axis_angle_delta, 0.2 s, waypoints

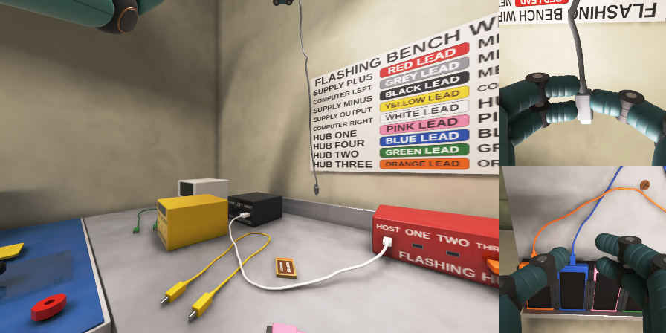R 333 -440 231, 0 0 -100, 26 96 0, 22, tips 0 -20 146, 12 19 147, -12 19 146. L 627 66 634, 72 -65 -26, 67 74 0, 7, tips 0 14 129, 12 -10 130, -12 -11 130. Base. Head 22 0. Camera 182 34 187, 93 37 0, 37 -93 0

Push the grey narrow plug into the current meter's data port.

right position: 0.0 0.0 0.0; gripper: 2.2; index: 0.0 0.1 0.0; middle: 0.0 0.1 0.0
left position: 0.0 0.0 0.0; gripper: 0.0; thumb: 0.0 -0.5 -0.3; index: 0.0 0.4 -0.2; middle: 0.0 0.4 -0.2
base: 0.0 0.0 0.0
head: -0.2 0.0
